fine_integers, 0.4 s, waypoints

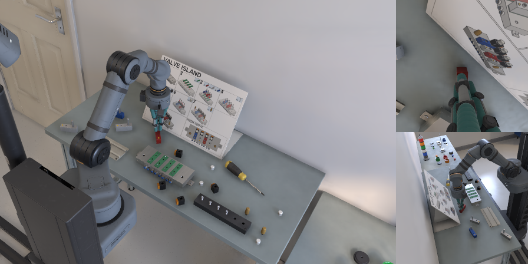R 550 145 906, -1 0 -100, 100 -6 -1, 7. Base. Camera -434 -607 2087, 63 35 -69, 55 -83 7
55025,14491,90561,-22776,-21538,70,734,0,0,0

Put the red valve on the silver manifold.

52331,10711,94589,-24757,-19285,26,0,1,-11,0
